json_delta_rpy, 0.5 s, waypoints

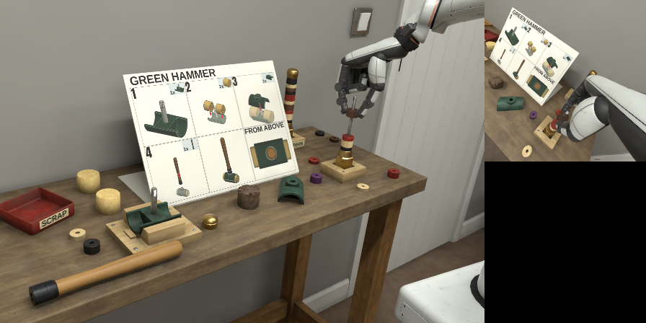R 585 17 184, -9 17 -98, 90 43 -1, 11, tips 21 44 176, 22 88 178, 9 64 89, -14 61 80, -31 59 72. Base. Camera -366 848 561, 80 -44 -41, -45 -89 7

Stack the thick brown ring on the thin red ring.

{"arm": {"position": {"x": 0.3, "y": -0.2, "z": -26.0}, "rotation": {"roll": 0.5, "pitch": 0.5, "yaw": 0.0}, "grip": 0.00, "thumb": {"thumb_x": 1.0, "thumb_y": 8.3, "thumb_z": -1.9}, "index": {"index_x": 1.1, "index_y": -8.4, "index_z": -2.2}, "middle": {"middle_x": -0.1, "middle_y": 0.0, "middle_z": -0.1}, "ring": {"ring_x": -0.2, "ring_y": 0.4, "ring_z": -0.4}, "little": {"little_x": 0.8, "little_y": -0.7, "little_z": 0.1}}, "base": {"forward": -0.1, "left": -0.3, "turn_left": 0.0}}
